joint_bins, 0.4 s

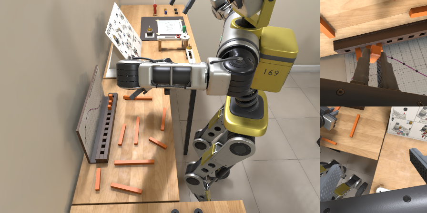R joints 42 64 10 128 -75 110 -172, 335 -279 377, 41 41 -82, 71 -70 1, 110. L joints 88 13 -119 113 -140 94 105, 440 76 97, 67 27 -70, -3 94 34, 13. Torso joints 437. Base. Camera 101 781 769, 21 -69 -69, -96 -29 0

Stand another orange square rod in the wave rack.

127 128 129 128 128 128 128 255 144 129 119 135 137 118 79 0 128 128 128 128
